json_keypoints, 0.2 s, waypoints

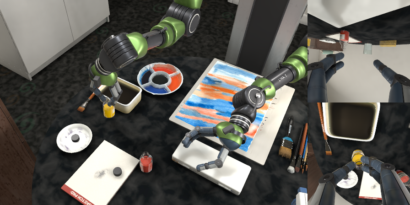R 582 -312 118, 0 0 -100, -22 98 0, 12, tips 0 -16 144, 12 13 147, -12 13 146. L 613 34 116, 76 -55 -34, 59 81 0, 69, tips 0 44 145, 12 -42 146, -12 -43 146. Camera 1043 170 835, -56 -36 -75, -54 84 0
{"right": {"points": [581.7, -311.8, 238.2, 585.1, -327.0, 118.2, 578.2, -296.0, 118.2], "thumb": [0.0, -16.0, 144.5], "index": [11.5, 12.9, 146.8], "middle": [-11.5, 12.9, 146.2]}, "left": {"points": [521.7, 100.1, 157.7, 639.1, 70.2, 116.4, 586.7, -2.2, 116.5], "thumb": [0.0, 44.0, 145.2], "index": [11.5, -42.3, 146.3], "middle": [-11.5, -42.7, 145.9]}}

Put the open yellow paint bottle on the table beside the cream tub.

{"right": {"points": [578.6, -324.2, 204.3, 580.6, -333.9, 84.3, 576.3, -314.2, 84.3], "thumb": [0.0, -3.2, 139.4], "index": [11.5, 0.4, 141.9], "middle": [-11.5, 2.6, 142.4]}, "left": {"points": [521.7, 100.3, 157.6, 639.4, 70.6, 116.3, 586.6, -2.2, 116.5], "thumb": [0.0, 44.1, 145.0], "index": [11.5, -42.9, 146.2], "middle": [-11.5, -43.4, 145.7]}}
